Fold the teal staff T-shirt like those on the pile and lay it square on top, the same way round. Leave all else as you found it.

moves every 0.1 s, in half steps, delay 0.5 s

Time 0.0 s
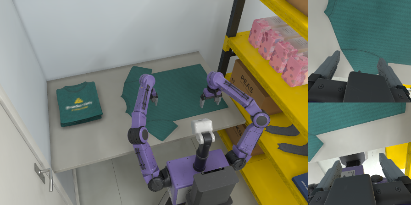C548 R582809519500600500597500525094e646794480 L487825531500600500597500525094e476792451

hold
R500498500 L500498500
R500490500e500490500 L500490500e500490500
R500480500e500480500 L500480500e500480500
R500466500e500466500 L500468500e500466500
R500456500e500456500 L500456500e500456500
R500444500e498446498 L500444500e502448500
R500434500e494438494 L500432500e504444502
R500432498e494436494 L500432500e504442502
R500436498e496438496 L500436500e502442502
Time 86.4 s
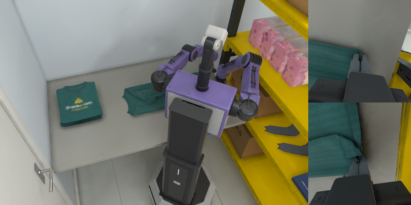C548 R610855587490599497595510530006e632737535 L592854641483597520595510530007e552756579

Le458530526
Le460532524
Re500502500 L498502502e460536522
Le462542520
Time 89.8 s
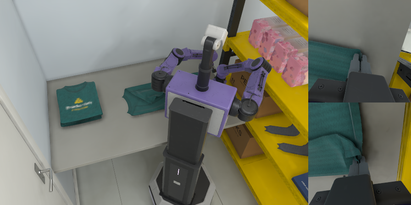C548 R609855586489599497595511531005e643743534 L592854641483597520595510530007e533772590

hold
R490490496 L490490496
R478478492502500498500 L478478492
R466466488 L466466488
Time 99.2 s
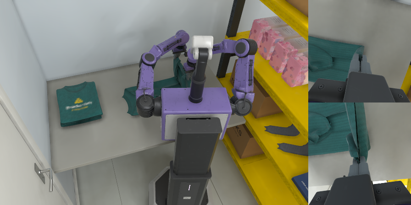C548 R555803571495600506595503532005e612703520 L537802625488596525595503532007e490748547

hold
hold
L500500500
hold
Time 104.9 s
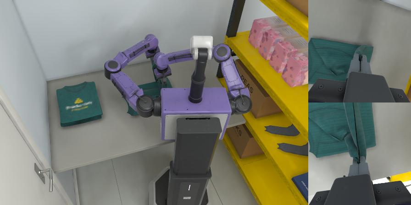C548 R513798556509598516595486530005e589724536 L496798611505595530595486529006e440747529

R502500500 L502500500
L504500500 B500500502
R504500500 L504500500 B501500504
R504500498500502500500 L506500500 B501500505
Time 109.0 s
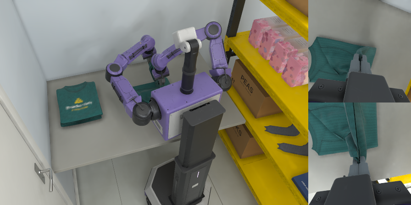C548 R510798555508598517593487534005e579711570 L490798609504595530593486534006e443745521

R530498502500508500500 L548500506500508500500 B504500514
R528500502500508498500e522500502 L544500506500508500500 B503500513
R526500502500508498500e522500504 L542500506502508500500 B503500511
R524500502500508498500 L538498508502508500500 B502500510
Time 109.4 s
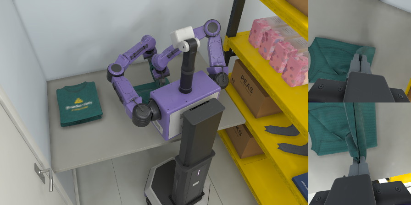C548 R511798555509598516594487533005e578709574 L491798609504595530594486532006e446746521

R522498502500506500500 L534498506 B502500508
R518498502500506500500 L530500506500506500500 B502500506
R516500500 L526500504 B501500505
R512500502500504500500 L520500506500504500500
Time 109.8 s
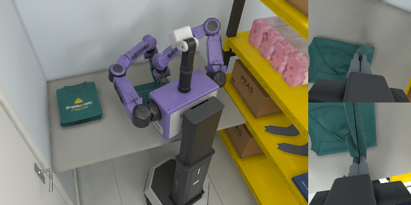C548 R511798555509598516594487532005e577709576 L493798610504595530594486532006e447746521

R510500500500504500500 L516500504500504500500 B501500502
R508500500 L514498502
R506500502 L510500502
R504500502500502500500 L508500502500502500500
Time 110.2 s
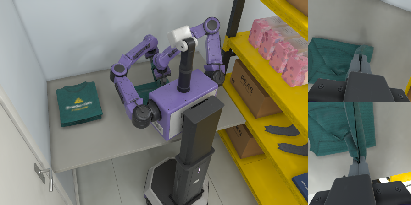C548 R513798556509598516594486531005e577709578 L495798610504595531594486531006e449746521

hold
hold
hold
hold
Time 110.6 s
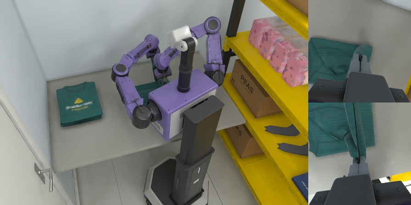C548 R514798556509598515595486530005e578709578 L497798611505595530595486529006e451746522

hold
hold
hold
R482508492500500498500 L482508492500500494500
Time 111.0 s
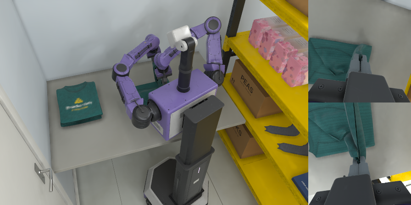C548 R514798556509598515595487529005e579708578 L498798611505595530595486528006e452746522

R464516486502500496500 L464516486502500490500
R446522480502500494500 L446522482502500486500
R436528476502500494500e412506485 L438528478502500484500
R434542476502500494500e404518487 L434540478502500482500e432540462
R434558476502500494500e398528487 L434556478502500484500e432550458
R434568478e396536483 L434570478504500484500e434558456
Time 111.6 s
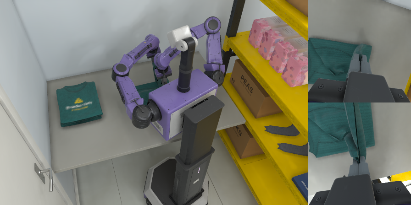C548 R513799555510598516595486529005e576708577 L496798610506595530595485528006e449747521

R430574478502500496500e396542481 L430574478504500484500e440558454
R430576476e402546479 L430574476504500484500e446558452
R432576476502498498500e406552477 L432574476504500484500
R434574478502498498500e414554475 L434572478504500486500
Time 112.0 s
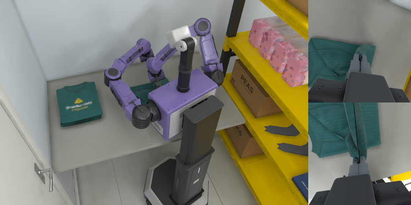C548 R502805552514598517594482528005e560710575 L486804607515594531593476528006e438752516

R436572478502498498500e418558473 L436572480504500486500
R438568480502500498500e424560471 L438568480504500486500
R440566480502500498500e432558468 L440566480504500486500
R442564482502500498500e438560468 L442564480504500488500
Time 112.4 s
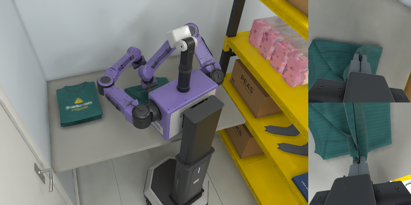C548 R491817549517597518594479528005e544717572 L475816604523591533590467527006e429761508

R444562482502500498500e444570478 L444560482504500488500
R448558484502500498500e452578488 L446558482502500490500
R450554484502500498500e460582494 L450554484502500490500
R454550486502498498500e466584496 L454550486502500490500
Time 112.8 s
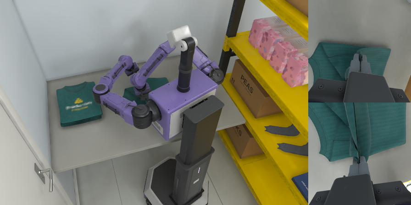C548 R483826546518597519593477528005e535724569 L466826601529589535588461527006e425767503

R458546486e472584498 L458546488504500490500
R462542488e476578496 L460542488502500492500
R466540490502500500500e480576494 L464538488502500492500
R468536490502500498500e484566488 L468534490502500494500
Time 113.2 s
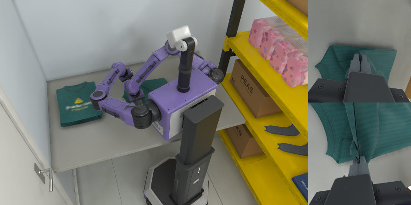C548 R474836543520596520593475528005e525734565 L457835598535586536585455526006e422775498

R474530492e484558486 L474532490502500494500
R482520494 L482520494
L490512496
hold
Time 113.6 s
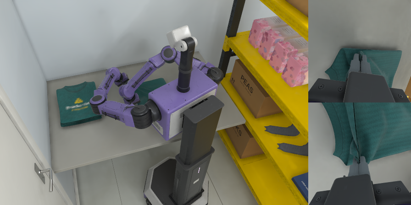C548 R467843541521596520592473528005e520747564 L450842597539584537583450525006e421780494

hold
hold
hold
R504478502498500504500e510492520 L506478502500500502500
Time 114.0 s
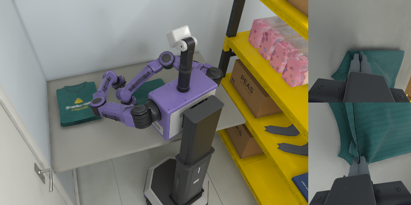C548 R463848540523595521592472528005e518757562 L446847595542582538581447525006e421783492

R510458504498500508500e522482538 L512456504
R516438506496500512500e530464548 L516438506498500504500
R516438506496500512500e530464544 L516438504498500506500
R502468502 L502468500
R484506496 L484504494
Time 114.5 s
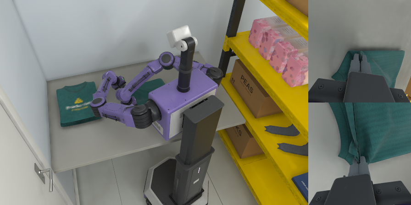C548 R463848540522595521592472528005e518757563 L446847595542582538581447525006e421783492

R470536490 L470534490
R462550488 L462548488
R462554486e476552464 L462552488
R466550488e480558466 L464552488e502514496
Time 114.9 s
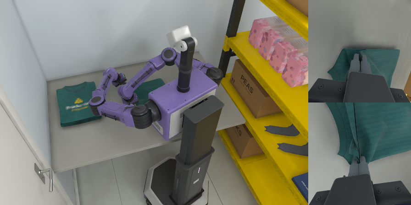C548 R465841540517597520593478528005e521753568 L448840596540583538582449525006e420779493

R476536490e486546476 L476538492e504520496
Re494526488
R494508498 L494508498
hold
